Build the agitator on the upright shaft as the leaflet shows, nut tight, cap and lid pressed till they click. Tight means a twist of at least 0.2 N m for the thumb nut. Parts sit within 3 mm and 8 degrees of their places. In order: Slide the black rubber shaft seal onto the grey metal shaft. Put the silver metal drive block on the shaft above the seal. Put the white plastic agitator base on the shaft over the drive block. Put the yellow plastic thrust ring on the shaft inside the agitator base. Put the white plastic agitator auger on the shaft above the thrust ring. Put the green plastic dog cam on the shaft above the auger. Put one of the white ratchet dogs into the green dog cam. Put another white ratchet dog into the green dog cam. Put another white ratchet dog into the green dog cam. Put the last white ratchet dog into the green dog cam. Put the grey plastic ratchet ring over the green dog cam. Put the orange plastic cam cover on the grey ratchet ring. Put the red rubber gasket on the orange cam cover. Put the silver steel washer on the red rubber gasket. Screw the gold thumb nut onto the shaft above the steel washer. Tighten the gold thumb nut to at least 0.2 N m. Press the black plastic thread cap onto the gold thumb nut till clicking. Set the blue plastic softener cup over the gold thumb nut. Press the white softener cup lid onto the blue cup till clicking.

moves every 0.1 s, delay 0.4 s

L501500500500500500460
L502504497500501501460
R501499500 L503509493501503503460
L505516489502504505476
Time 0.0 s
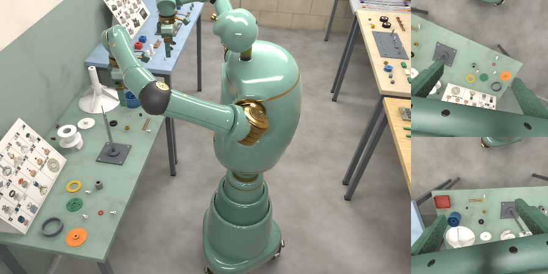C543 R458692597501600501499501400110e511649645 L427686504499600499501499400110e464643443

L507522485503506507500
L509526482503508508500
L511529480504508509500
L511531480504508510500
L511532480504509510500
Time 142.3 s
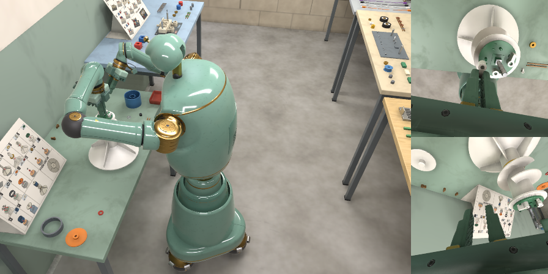C543 R379746593454577455570500428020e444753655 L384744548501600500531499595005e386697476

L500505500
L500504500
hold
hold
hold
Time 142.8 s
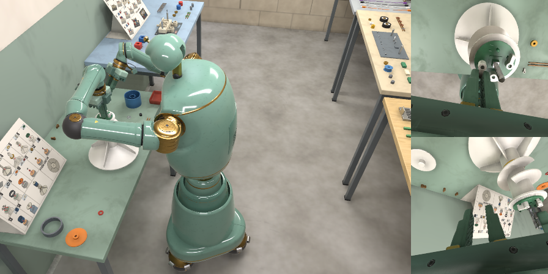C543 R379746593454577455570500428020e444753655 L384749549501600500533500594005e385700478

L501500499500501500500
L502500499
L502501499500501500500
L502501500500501500500
L501500500500501500500
hold
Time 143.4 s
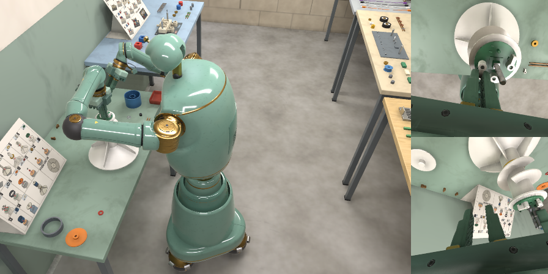C543 R379746593454577455570500428020e444753655 L384749549501600500534499594005e385701477

hold
L501500499
L501501499
L501502500
L501502500
L501503500
L500502500
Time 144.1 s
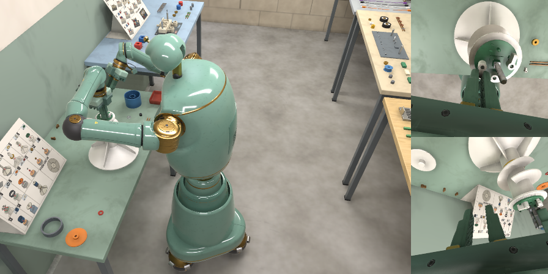C543 R379746593454577455570500428020e444753655 L385750549501600500535499594005e385702477

L500502500
L501502500
L501502500
L500502500
L500502499
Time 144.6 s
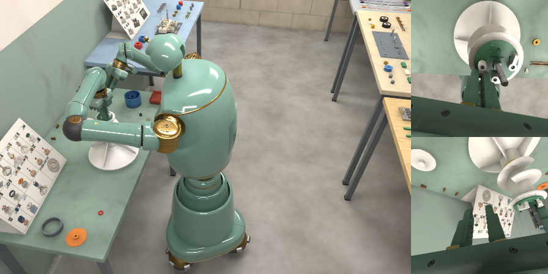C543 R379746593454577455570500428020e444753655 L385751549501600500535499594005e385702477

hold
L501500500
hold
hold
hold
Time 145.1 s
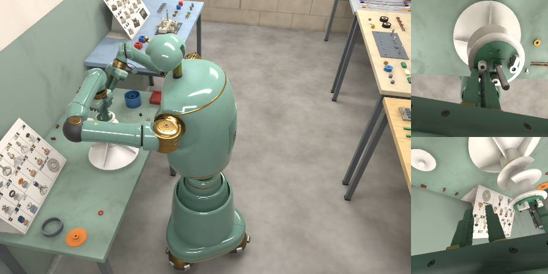C543 R379746593454577455570500428020e444753655 L385753549501600500535499594005e385703477

R504505501501502498496 L500500500500500500514
R508511502502504497500 L500500500500500500507
R513517503504507495500
R518522503505509493500 L501498500
R521526504505510492500e509500508 L501491500
R523528505505511491500e509500508 L500483500
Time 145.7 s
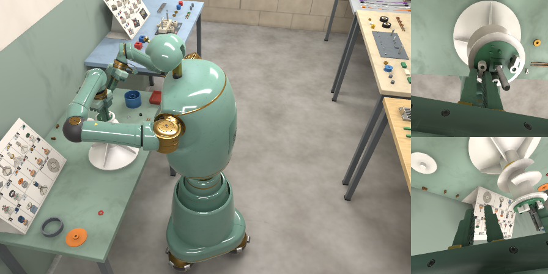C543 R381749593455578458568500426016e445753656 L385753549501600500535499594012e385704477

R523529505506512490500e508498507 L500474500
R522530504506512490500 L500467499
R523530504506512491500 L498468497500496500500
R524530503506512491500 L496473494500492500500
R524530503505511489500 L493484490500488500500
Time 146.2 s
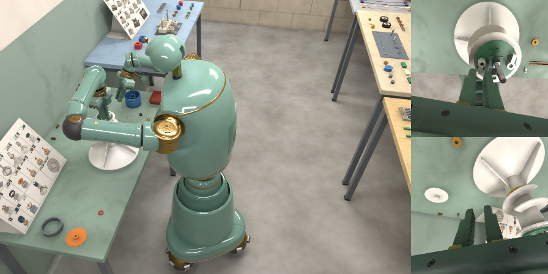C543 R390762595460587473553498415016e450752659 L384748549501600500535499594012e385701477

R523531502504511488500 L492494487500485500500
R522533500504510488500e501508496 L491499486500484500500
R522534499504509488500e502511494 L491500486500484500500
R523533499503509487500e503510495 L491500486500483500500
R522531500502509488500 L491500486500483500500
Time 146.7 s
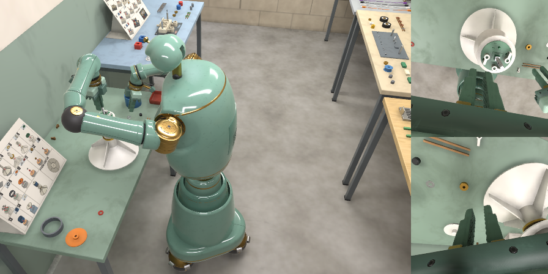C543 R403779597473596490532499405016e453752661 L382735546501600501521499598012e388690475

R518528501502508490500 L491503485499484500500
R513523501502506493500 L492506483500484500500
R508519500501503496500 L492508481500484500500
R504516499500501498500 L492509480500484500500
R502514500 L493510481500483500500
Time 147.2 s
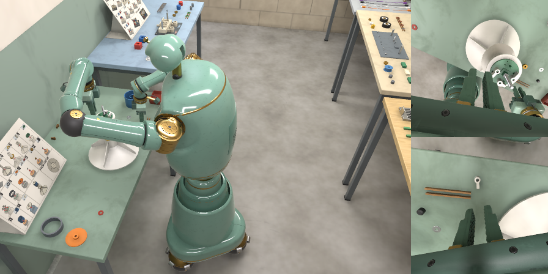C543 R416799597496600500513500401016e456758659 L376735537501600501486499599012e390688467

R501511500 L492511481499483500500
R501508500 L493511480499484500500
R500505500 L493511480500484500500
R500502500 L493511479500484500500
L492511479500484500500
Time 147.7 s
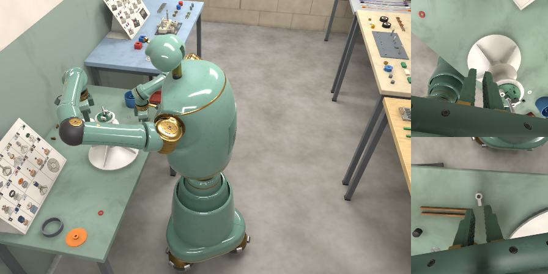C543 R418807597501600500510500401016e458761657 L373740527501600501458499591012e391689459

R500500500 L492511480500484501500
L492511480500483501500
L492511480499483500500
L491510480500484500500
L491511480500484500500
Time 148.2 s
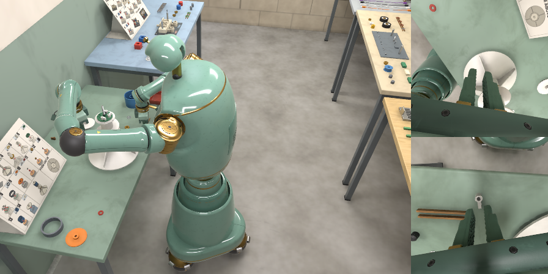C543 R418810597500600500510500401016e459762657 L368747515500600501430499571012e394693448

L492511479500484500500
L493511480500484500500
L494511481500483500500
L494511481499483500500
L493511480499484500500
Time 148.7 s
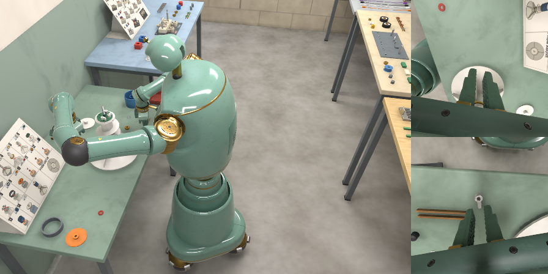C543 R418810597500600500510500401016e459762657 L363754504500600501411499546012e397696440

L492510480500484500500
L493510480500484500500
L493511480500484501500
L492511480500483501500e506502492
L492511479500483500500
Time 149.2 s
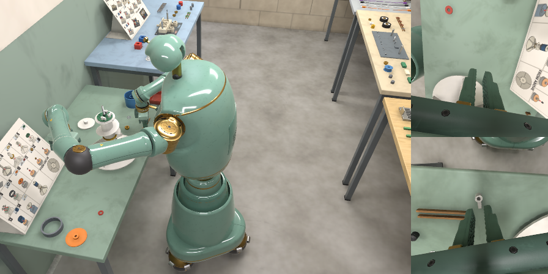C543 R418810597500600500510500401016e459762657 L359760493500600501401500515012e401699435

L492511480500484500500
L492511481500484500500
L491510481500484500500
L492511482499484500500
L493512482499483500500
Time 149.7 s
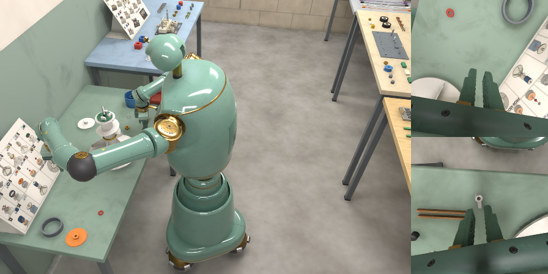C543 R418810597500600500510500401016e460762657 L355767482499600501401500483012e404701430

L494512483500483501500
L494512484500484501500
L493513485500484500500
L493514485500484500500
L493514485500484501500
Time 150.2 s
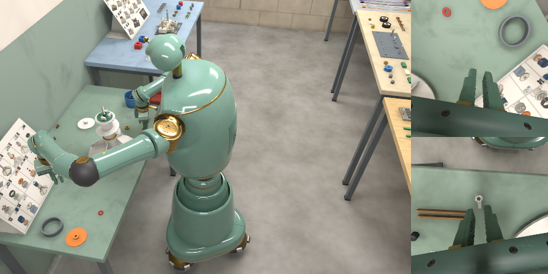C543 R418810597500600500510500401016e460762657 L351773473500600500410500456012e405704428

L494515484500484501500
L494514484500484500500
L495514484500483500500
L495514484500483500500
L494513484500484500500
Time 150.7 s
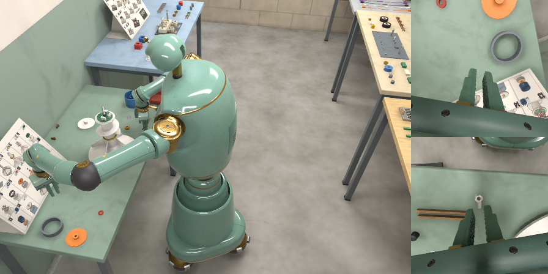C543 R418810597500600500510500401016e460762657 L347781464499600500428499430012e406707427

L493513485500484501500e497502502
L493513486500484501500
L494513486499484500500
L496513486500485500500
L496513488500488501500
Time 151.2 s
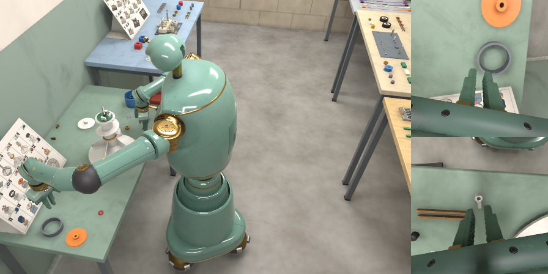C543 R418810597500600500510500401016e459762657 L343789455499600500457500410012e405711427

L496513491500491501500
L498514496500495500500
L499515499500498500500
L500514500
L500511501
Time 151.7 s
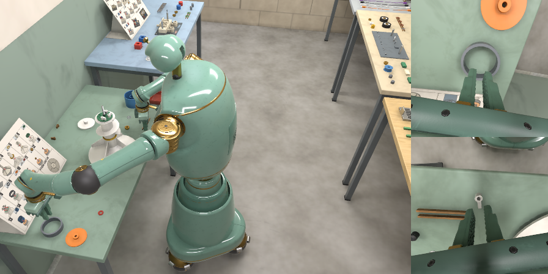C543 R418810597500600500510500401016e459762657 L340797448499600500481499402012e403714428

L501508501
L500505500
hold
hold
L501500500
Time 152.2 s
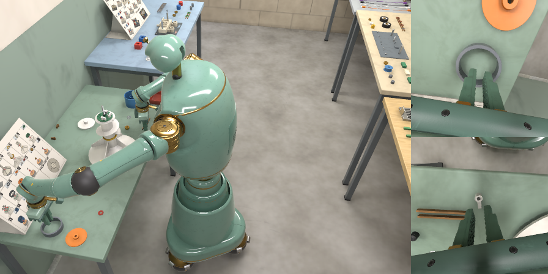C543 R418810597500600500510500401016e459763657 L340804448499600500483499401012e402718430

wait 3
R501500500500501500495 L500500500500500500540
R501501500500503500500 L500501500500500500540
R501503499500504500500 L500502501500500500540
R502504499500505500500 L500503501500500500540
R502505499500505500500e504505496 L500504501500500500540
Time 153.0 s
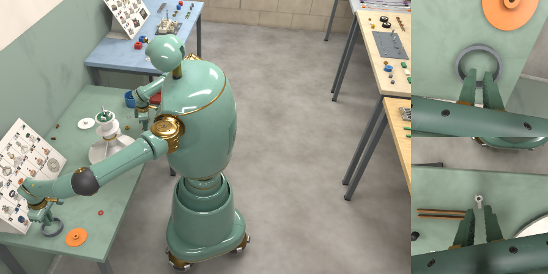C543 R418810597500600500510500401016e459763657 L340805448499600500483499401012e402718430

R501506499500504500500 L500504501500500500513
R500506500 L501504500
R499505500 L501506500
R500504500 L500507499
R501503500 L500507499
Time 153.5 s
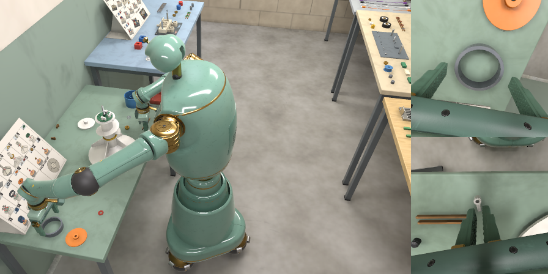C543 R418812597501600500502500400011e461764656 L340807448500600500483499401104e401719432

R501502500 L501508500
R500502500 L500508500
L500508500
L501507501
L500504500
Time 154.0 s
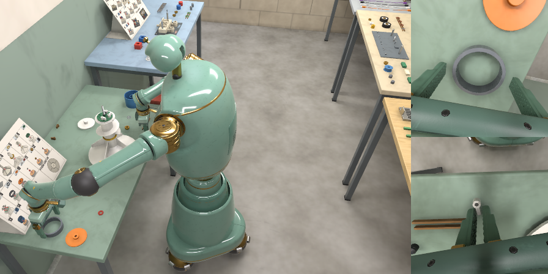C543 R418814597501600500501500400011e462765655 L340810448500600500483500401104e401721432

L499502500
L500501500
hold
hold
R501499500500500500497 L500500500500500500495
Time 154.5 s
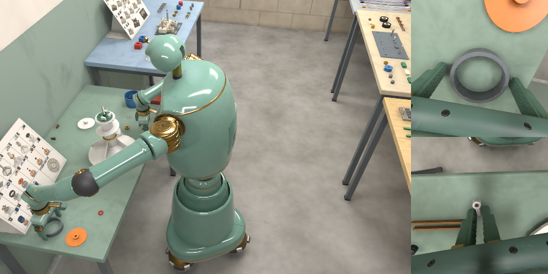C543 R418815597501600500501500400011e462766655 L340815448500600500483499401104e400723434

R501500500500500500497
R500500500500500500497 L501499500500500500495
R500500500500500500497 L501499500
L500499500500500501495
hold
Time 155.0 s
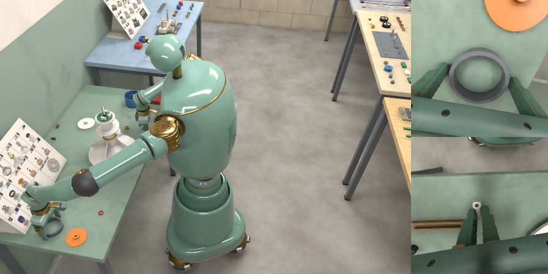C543 R418815597501600500501500400007e462766655 L340815448500600500483500401099e400724434

L501499500500500500495
R501499500500500500504 L501500500
L500500500500500500495
hold
R500500500 L500500500500500500495
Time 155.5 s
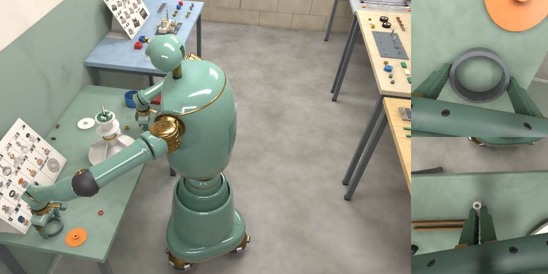C543 R418815597501600500501500400005e462766655 L340815448499600500483499401085e400724433

L500500500500500500504
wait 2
R500492500
R500483500500499500500
R501474500500498500500
R501469500500496500500
R494466499501491500500
R487465498501487499500
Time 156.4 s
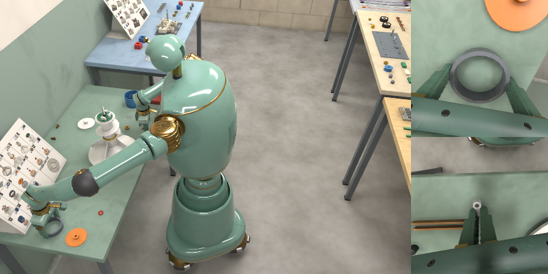C543 R418813597500600500501500400005e460764656 L340815448499600500483499401085e400724434

R484465497500484499500e474482499
R484466498500483500500e477482498
R484467498500484500500e477480498
R483467497500484500500e478479497
R483467497500483500500e479478496
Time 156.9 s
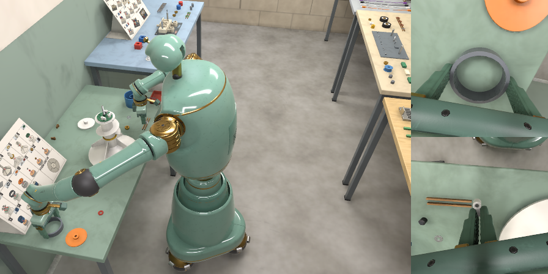C543 R414795596500600501517501401005e449754658 L340815448499600500483499401085e400724434

R483468496500483500500
R480469491500484500500e475472492
R476469485500485500500e471467487
R473469482500485500500e472469483
R473470482500485500500e475471481
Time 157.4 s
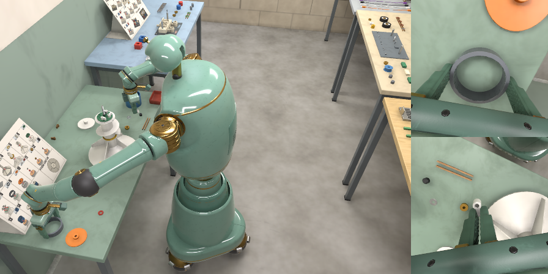C543 R406778595500600501545501411005e439744657 L340815448499600500483499401085e400724434

R473471483500485501500e478472481
R473470485499486501500e481472481
R474469485499486501500e483472480
R475470483500485501500e484472477
R477473478500486501500e485474473
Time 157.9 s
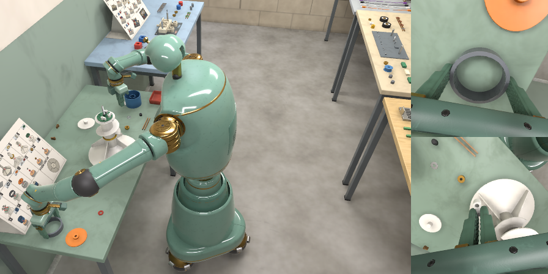C543 R393761587501600501570500428005e424728649 L340815448499600500483499401085e400724434

R479478474500487501500
R485488467500489501500
R491497462500492501500 L501500500
R495500464500494501500
R498501470499495500500
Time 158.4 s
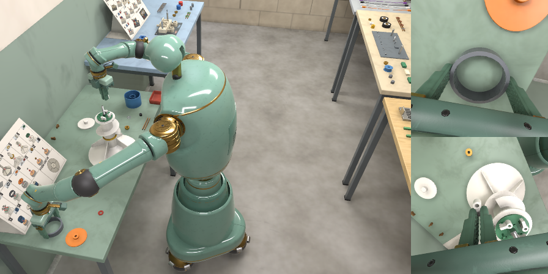C543 R379745577500600501587500450005e415712636 L340815448499600500483499401085e400724434

R501503478499497500500e494507481
R503506484
R504508490500500501500
R504509494
R503508498
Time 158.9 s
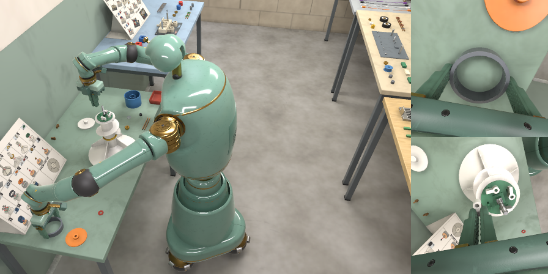C543 R374742559500600501594500465005e408709619 L340815448499600500483499401085e400724434

R502507499
R501505500
R501504500
hold
hold
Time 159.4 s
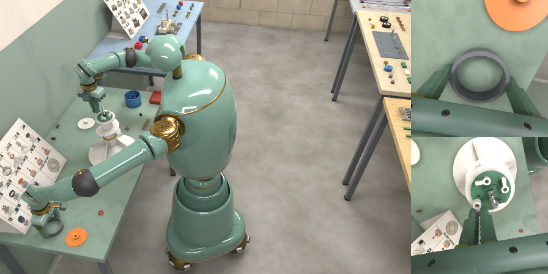C543 R375746554499600501594501466005e407713615 L340815448499600500483499401085e400724433

hold
R500501500
R501502500
R501502500
R501502500
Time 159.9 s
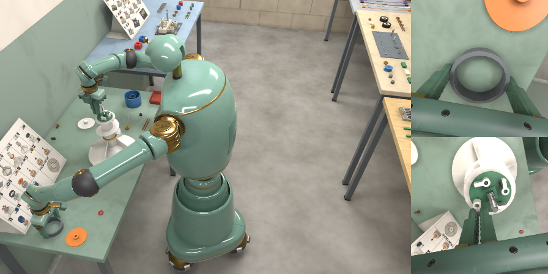C543 R375748554499600501594501465005e407714616 L340815448499600500483499401085e400724433

R501502500
R500502500
hold
hold
hold
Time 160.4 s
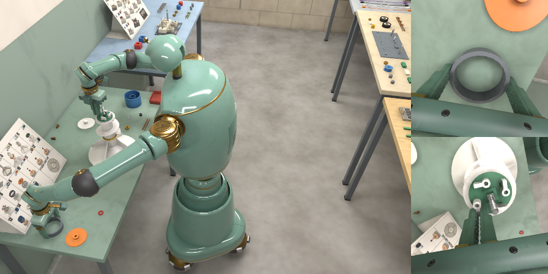C543 R375750554499600501594501465005e407715616 L340815448499600500483499401085e400724433

hold
R501500500
R501501500
R501502500
R501502500
R500502500
R500503500
R500503499
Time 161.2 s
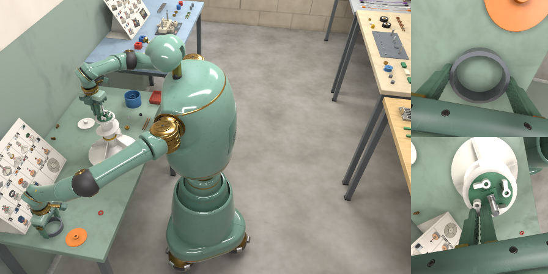C543 R375750554499600501594501465005e407716616 L340815448499600500483499401085e400724433

hold
R501501500
R501501500
hold
R501500500
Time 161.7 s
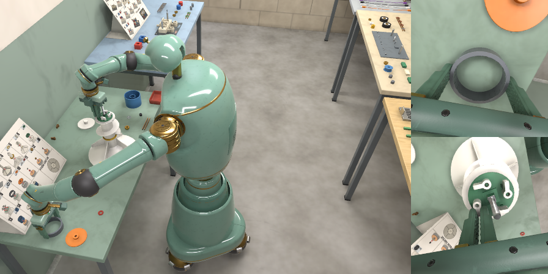C543 R375752553499600501594501465005e407717616 L340815448499600500483499401085e400724433

hold
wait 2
R500499500500500500514 L501492500
R500499500500500500507 L501483500
L500473501e503483495
R501498500 L501466503
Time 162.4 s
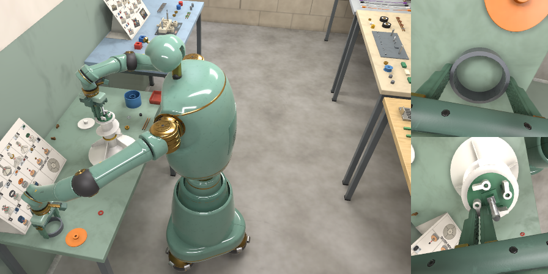C543 R375753554499600501594501465005e407718616 L340815448499600500483499401085e400724433

R501492500 L506465513500501500500
R501485500 L511467524500502499500
R502475500 L513468530500503499500
R502468502e500476499 L514469531500503499500
R502468511500501500500e503477507 L514469532500503500500e500481501
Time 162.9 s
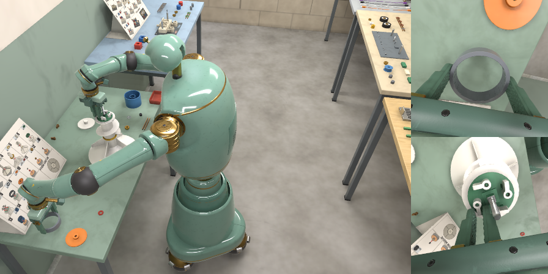C543 R375752553499600501594501465012e408717616 L340804449499600499483499401085e402717431

R503474523500503500500 L513469533
R504484535500505500500e512481530 L514468534500502499500
R504496541500506500500 L515469533500503499500
R505506542500507500500 L515468533500503499500
R507514539500507499500 L516469532500503499500
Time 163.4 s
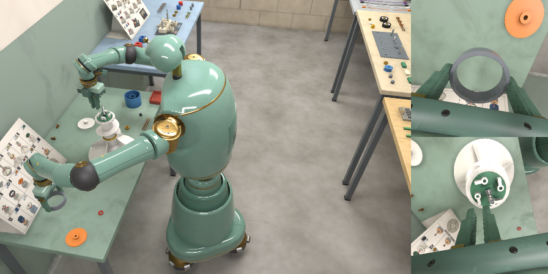C543 R376737557499600501593501464012e409704620 L347785466498600499478499402085e404705429

R507522535500507499500 L515468532500503500500
R507529532500507500500 L515468532501503500500
R507532531501507500500 L515469533501503499500
R506533530501507499500e515527523 L514472533500503499500
R506532529500507500500 L515476535500503499500
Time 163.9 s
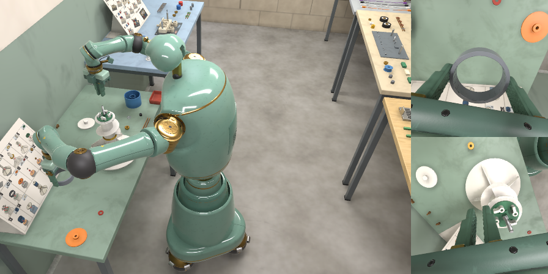C543 R378739578499600500588501453012e417706639 L355768484499600499473499404085e403695433

R507531530500507500500 L516478537500503500500
R507529530500507500500 L517479538500503500500
R507529529500507500500 L518480538500503500500
R506530528500507500500 L517480538501503500500
R505532529501507500500 L517481538501504499500
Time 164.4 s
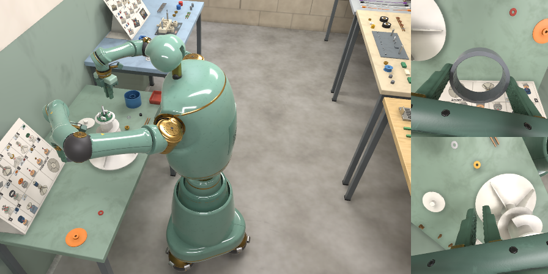C543 R382757595499600501581501441012e427720653 L363753502499600499468499405085e400685443

R506534528501507500500e522523512 L517480538500504499500
R507535527500508500500e523525510 L517480539500503500500
R507535525500508500500e523524507 L516482539501502500500
R506535523500508500500e521520505 L516486539501502500500
R506535521500508500500e519517505 L514491541
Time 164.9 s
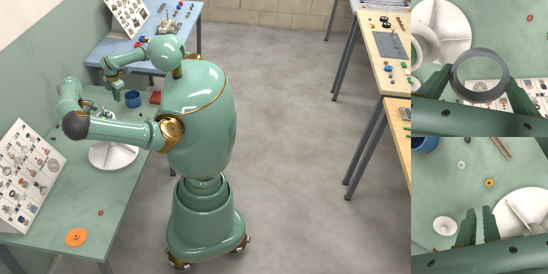C543 R385775611500600501572501431012e439732661 L372742524499600499462499408085e398676459

R506534519500508501500 L512496542
R504530515501506501500 L510503538
R502525509501504500500 L508508530e500501529
R500520503 L504514516
R500517501 L501519504
